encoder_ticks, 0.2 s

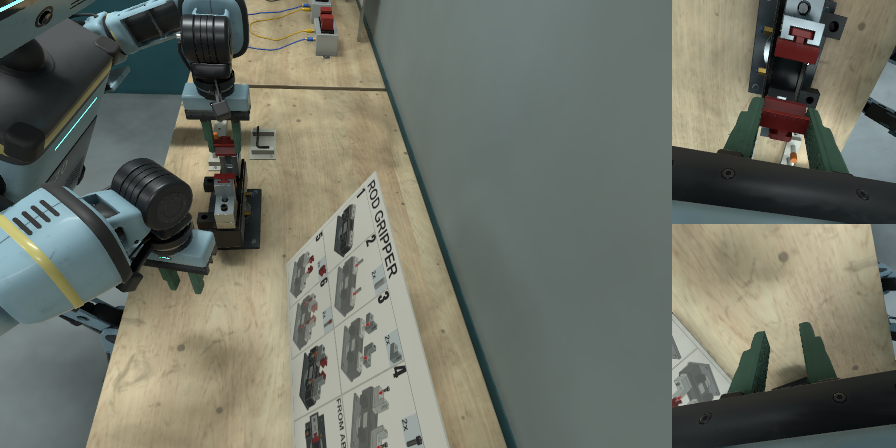R joints 154 58 -111 117 -71 89 151, 440 -281 126, 0 0 -100, -100 9 0, 30. L joints 141 13 -85 93 -69 98 -1, 450 0 192, 0 0 -100, -99 -12 0, 39. Torso joints 357. Base. Camera 649 -618 694, 4 65 -75, 100 3 9
3799,2708,785,3382,1239,3065,3764,30,3654,2195,1080,3105,1259,3161,2040,39,357,0,0,2048

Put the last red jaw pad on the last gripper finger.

3799,2708,785,3382,1239,3065,3764,30,3651,2198,1077,3110,1255,3157,2041,0,357,0,0,2048
